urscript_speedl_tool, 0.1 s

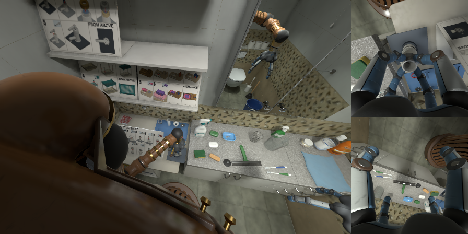R 616 645 -49, 0 100 0, -84 0 54, 195, tips 0 -110 179, 109 0 179, 0 109 179, -109 0 179. L 11 984 370, 0 100 1, -93 1 -36, 36, tips 0 27 177, 28 0 177, 1 -28 178, -28 -1 177. Base. Head 33 54. Camera 1123, 0 81 59, 100 0 0

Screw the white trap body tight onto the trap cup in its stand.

speedl(in_tool([0.000, 0.000, 0.000, 0.00, 0.00, 0.00]), a=5) # right
rq_move(0) # right
set_thumb([0.000, 0.000, 0.000]) # right
set_index([0.000, 0.000, 0.000]) # right
set_middle([0.000, 0.000, 0.000]) # right
set_ring([0.000, 0.000, 0.000]) # right
speedl(in_tool([0.004, 0.000, 0.002, 0.00, 0.06, 2.00]), a=5) # left
rq_move(228) # left
set_thumb([0.000, 0.000, 0.000]) # left
set_index([0.000, 0.000, 0.000]) # left
set_middle([0.000, 0.000, 0.000]) # left
set_ring([0.000, 0.000, 0.000]) # left
set_base([0.000, 0.000, 0.00])
set_head([0.00, 0.00])
